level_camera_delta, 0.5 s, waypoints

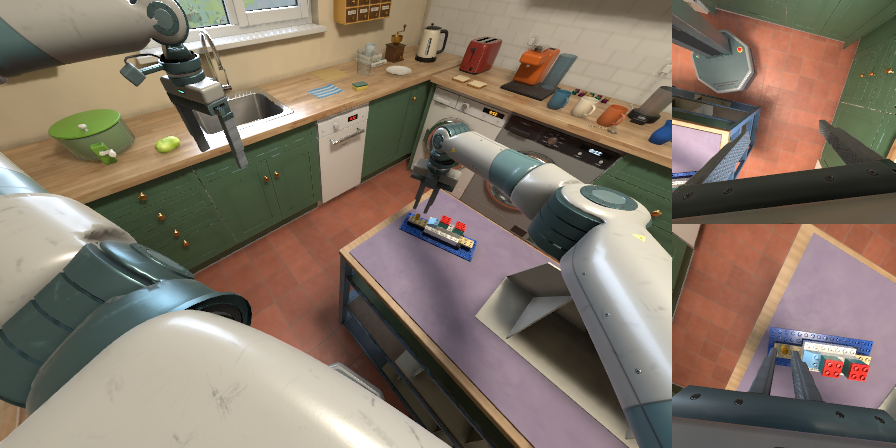R 299 571 540, 0 100 0, 84 0 -55, 26. L -288 328 495, 0 100 0, -86 0 51, 128. Base. Camera 1532, 0 78 63, 100 0 0

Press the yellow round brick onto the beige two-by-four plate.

R500475501500500500500 L500500499 B500500500
